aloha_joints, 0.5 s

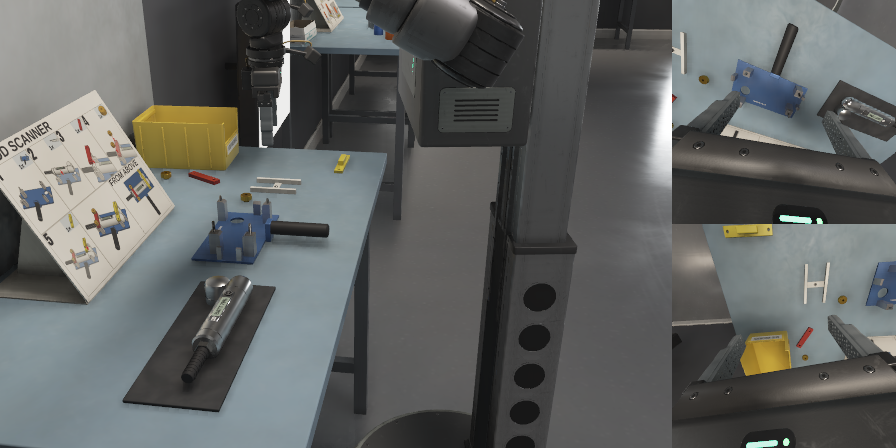R joints -30 129 22 125 -59 19 148, 404 -428 268, 0 0 -100, 0 100 0, 110. L joints 119 -5 -108 113 -60 19 -151, 386 -23 243, 0 0 -100, 0 100 0, 110. Torso joints 818. Base. Camera 280 1271 647, -1 -91 -42, -100 2 -1
[2.078, -0.090, -1.887, 1.977, -1.040, 0.327, -2.639, 1.00, -0.525, 2.252, 0.383, 2.177, -1.031, 0.332, 2.579, 1.00, 0.818, 0.000, 0.000, 0.000]

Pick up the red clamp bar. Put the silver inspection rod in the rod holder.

[2.077, -0.091, -1.888, 1.975, -1.040, 0.327, -2.640, 1.00, -0.522, 2.249, 0.381, 2.178, -1.033, 0.332, 2.577, 1.00, 0.818, 0.000, 0.000, 0.026]
